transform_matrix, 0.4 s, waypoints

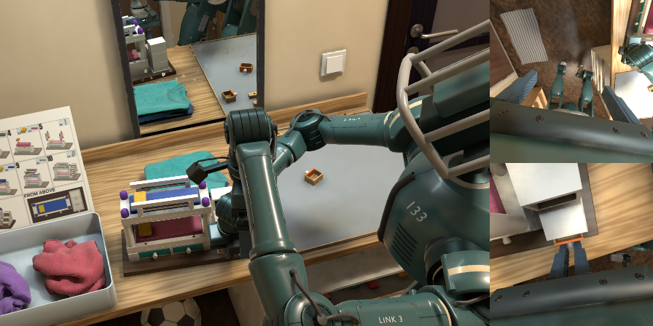R 477 -176 45, 6 -24 -97, -97 -26 0, 10. L 406 95 435, 0 0 -100, 0 -100 0, 110. Base. Camera 337 821 1205, 8 -75 -65, -100 -9 -1
right matrix: 0.251 -0.966 0.063 0.477 -0.937 -0.258 -0.237 -0.176 0.245 0.001 -0.970 0.045; gripper: 0.010
left matrix: 1.000 0.001 0.000 0.406 0.001 -1.000 0.000 0.095 0.000 0.000 -1.000 0.435; gripper: 0.110
base: 0.000 0.000 0.000

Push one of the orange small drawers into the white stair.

right matrix: 0.250 -0.966 0.063 0.480 -0.937 -0.258 -0.237 -0.186 0.246 0.001 -0.969 0.045; gripper: 0.000
